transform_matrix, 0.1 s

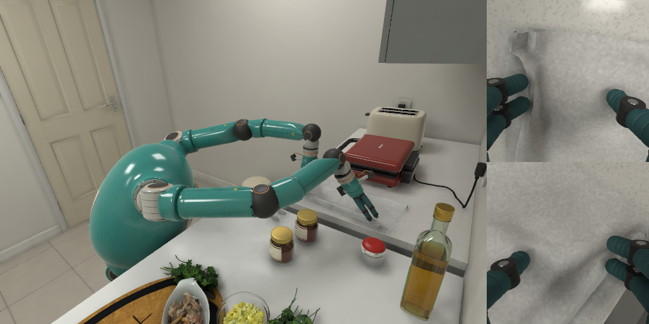R 779 -217 27, 53 -10 -84, -10 -99 6, 70, tips 0 -44 145, 12 43 146, -12 43 145. L 635 -18 24, -1 0 -100, 71 71 -1, 71, tips 0 45 145, 12 -44 145, -12 -43 145. Camera 304 -970 614, 6 90 -43, 99 -10 -7
right matrix: 0.844 -0.095 0.527 0.779 -0.050 -0.994 -0.100 -0.217 0.534 0.058 -0.844 0.027; gripper: 0.070; thumb: 0.000 -0.044 0.145; index: 0.012 0.043 0.146; middle: -0.012 0.043 0.145
left matrix: -0.706 0.708 -0.010 0.635 0.708 0.706 0.002 -0.018 0.009 -0.006 -1.000 0.024; gripper: 0.071; thumb: 0.000 0.045 0.145; index: 0.012 -0.044 0.145; middle: -0.012 -0.043 0.145

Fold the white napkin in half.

right matrix: 0.844 -0.096 0.528 0.784 -0.050 -0.994 -0.100 -0.212 0.534 0.058 -0.843 0.023; thumb: 0.000 -0.044 0.144; index: 0.012 0.043 0.145
left matrix: -0.706 0.708 -0.010 0.640 0.708 0.706 0.003 -0.013 0.009 -0.005 -1.000 0.020; index: 0.012 -0.043 0.145
